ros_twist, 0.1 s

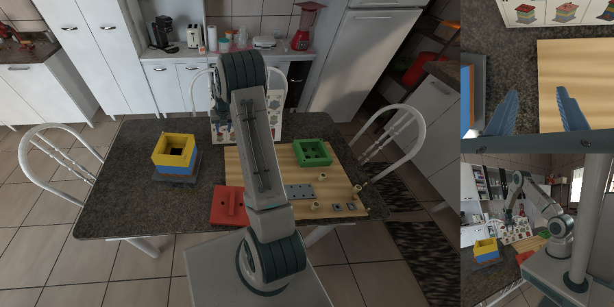R 642 -61 204, 8 -2 -100, -21 -98 0, 44. Base. Camera -4 125 838, 60 -21 -77, -33 -95 0

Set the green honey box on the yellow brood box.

twist: {linear: {x: -0.085, y: -0.214, z: -0.029}, angular: {x: 0.00, y: 0.00, z: 0.00}}
gripper: {position: 0.044}
cmd_vel: {linear: {x: 0.000, y: 0.000}, angular: {z: 0.00}}
